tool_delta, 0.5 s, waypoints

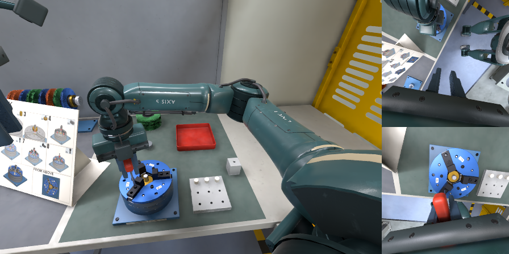R -157 350 309, 2 100 -2, 90 -1 44, 17. L -248 134 187, 0 100 0, 37 0 -93, 22. Base. Head -37 34. Camera 514, 0 57 82, 100 0 0

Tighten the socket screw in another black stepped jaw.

R500500500504499624483 L500499500 B500500500
